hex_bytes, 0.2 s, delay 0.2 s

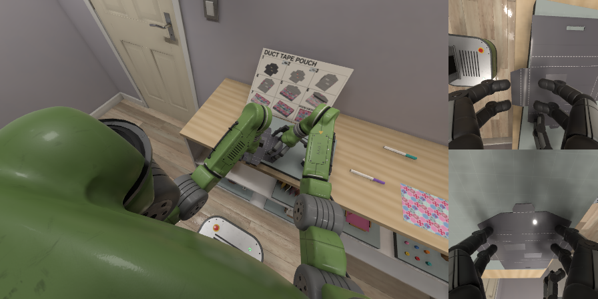R 236 605 397, -36 92 17, -42 0 -91, 102, tips 18 -58 146, 18 60 146, -18 57 146, -18 -56 147. L 108 590 345, 5 99 9, 42 -10 90, 41, tips 19 30 136, 18 -27 129, -18 -27 129, -18 25 129. Base. Camera 650, 0 85 53, 100 0 0

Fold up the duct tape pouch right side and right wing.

8008008008008008004F48008008008007E9801800800800800800800800800800800800800BE18007CC8028008947CA8008947CA8007767CB800800800
